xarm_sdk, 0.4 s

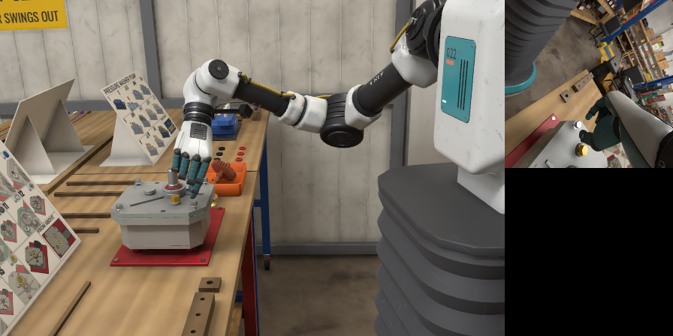R 455 -351 1045, 28 2 -96, -5 100 0, 11, tips 15 28 125, 16 66 125, 6 44 74, -10 41 66, -22 39 59. Base. Camera 421 696 1442, -8 -94 -32, -99 10 -4
arm.set_servo_cartesian([454.9, -351.4, 1044.6, 179.9, 16.5, -177.2])
arm.set_gripper_position(100)
arm.move_thumb(14.9, 28.4, 124.5)
arm.move_index(15.6, 65.6, 125.2)
arm.move_middle(6.1, 43.7, 74.0)
arm.move_ring(-10.3, 40.7, 65.6)
arm.move_little(-21.7, 39.0, 59.3)
base.move(0.0, 0.0, 0.0)

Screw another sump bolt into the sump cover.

arm.set_servo_cartesian([454.0, -351.2, 1021.4, 179.9, 16.4, -177.2])
arm.set_gripper_position(102)
arm.move_thumb(15.2, 27.6, 124.3)
arm.move_index(15.2, 66.2, 125.7)
arm.move_middle(6.0, 43.7, 74.1)
arm.move_ring(-10.3, 40.6, 65.2)
arm.move_little(-21.4, 39.0, 59.4)
base.move(0.1, 0.1, 0.0)
